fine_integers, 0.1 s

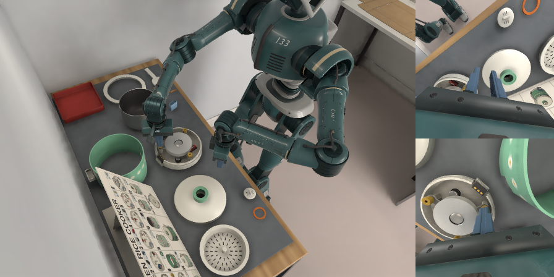R 560 -22 78, 0 0 -100, 90 -44 0, 0. L 423 200 143, 0 0 -100, 72 70 0, 24. Base. Camera 806 659 1046, -35 -50 -79, -86 52 5
56039,-2186,7793,-26680,-16553,50,0,42310,20024,14330,-12224,-28925,3,2376,0,0,0

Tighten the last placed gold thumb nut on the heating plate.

56022,-2139,8102,-26710,-16501,12,0,42345,20029,14323,-12222,-28922,5,2376,-1,-2,-4
